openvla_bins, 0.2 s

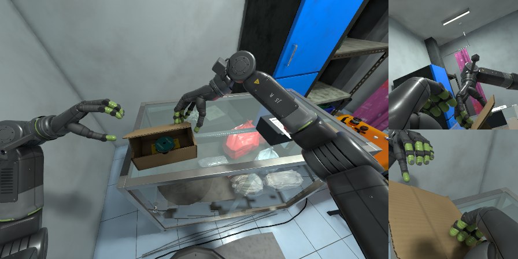R -24 -17 424, -27 92 28, -83 -37 41, 61, tips 15 9 125, 21 85 126, 4 85 125, -12 86 122, -27 85 110. L -224 -9 362, 87 31 38, -44 83 33, 60, tips 15 -9 124, 21 -84 125, 4 -85 125, -13 -85 122, -28 -87 109. Base. Head 8 32. Camera 425, -3 -72 -69

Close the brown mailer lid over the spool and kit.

128 128 128 128 128 128 159 128 128 128 128 128 128 128 128 128 128 128 128 128 128 128 127 126 126 127 128 123 192 128 134 128 128 121 128 128 122 128 128 122 128 129 125 127 128 128 128 128 128
